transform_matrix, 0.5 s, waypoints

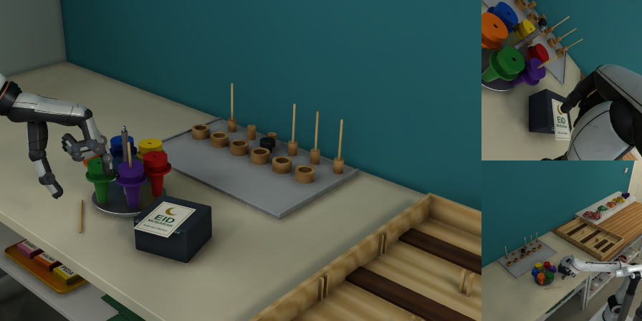R 432 150 164, 6 -38 -92, 97 -19 15, 56, tips 22 13 177, 22 119 178, 9 62 105, -14 57 94, -30 56 85. Base. Camera -220 -876 779, 66 61 -44, 68 -73 0
matrix: 0.234 0.970 0.062 0.432 0.903 -0.193 -0.384 0.150 -0.361 0.146 -0.921 0.164; gripper: 0.056; thumb: 0.022 0.013 0.177; index: 0.022 0.119 0.178; middle: 0.009 0.062 0.105; ring: -0.014 0.057 0.094; little: -0.030 0.056 0.085
base: 0.000 0.000 0.000

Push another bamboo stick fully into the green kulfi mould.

matrix: 0.396 0.910 0.122 0.446 0.917 -0.385 -0.102 0.185 -0.045 0.153 -0.987 0.120; gripper: 0.029; thumb: 0.023 0.029 0.159; index: 0.024 0.096 0.156; ring: -0.014 0.058 0.093
base: -0.001 -0.001 0.000
